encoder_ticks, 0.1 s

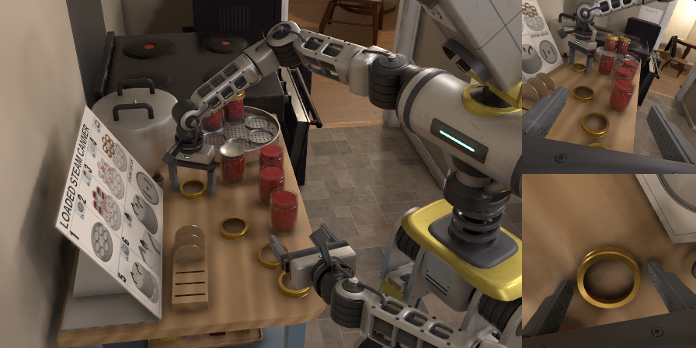R joints 80 84 -109 79 -85 61 -48, 344 -566 17, 0 0 -100, 66 -75 0, 88. L joints 63 28 -88 100 -35 31 -85, 340 -124 178, -24 -95 -18, -97 25 0, 94. Torso joints 485. Base. Camera 840 491 891, -45 -67 -59, -83 55 1
2957,3009,803,2944,1084,2742,1498,88,2763,2362,1045,3188,1647,2397,1083,94,485,0,0,2048

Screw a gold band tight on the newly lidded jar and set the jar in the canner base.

2954,3006,802,2942,1085,2737,1498,89,2763,2362,1046,3188,1647,2398,1082,94,485,0,0,2048
